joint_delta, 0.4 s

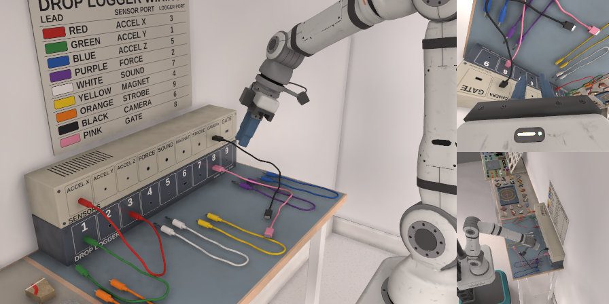R joints 16 4 115 28 52 -77, 516 -46 971, 30 30 -91, -71 70 0, 27. Torso joints 350. Camera -14 752 1340, 54 -75 -39, -81 -58 0

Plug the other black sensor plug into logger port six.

R509538521503601141500
